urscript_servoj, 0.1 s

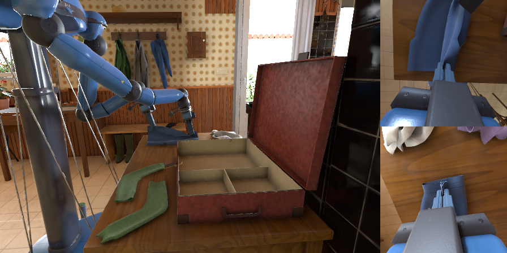R joints -44 47 41 -10 -79 45, 569 203 58, 23 -1 -97, 0 -100 2, 5. L joints 12 -21 141 11 -104 -8, 345 226 105, 31 -13 -94, -4 -99 13, 7. Torso joints 617. Base. Camera 503 -972 388, 5 97 -24, 100 -6 -2
servoj([-0.7679, 0.8215, 0.7211, -0.1780, -1.3836, 0.7814]) # right
rq_move(240) # right
servoj([0.2021, -0.3589, 2.4532, 0.2006, -1.8066, -0.1448]) # left
rq_move(237) # left
set_torso([0.617])
set_base([0.000, 0.000, 0.0000])

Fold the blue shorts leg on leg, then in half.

servoj([-0.7808, 0.8378, 0.6756, -0.2027, -1.3536, 0.8105]) # right
rq_move(243) # right
servoj([0.3486, -0.3410, 2.4095, 0.2957, -1.8265, -0.2652]) # left
rq_move(235) # left
set_base([0.000, 0.000, 0.0003])
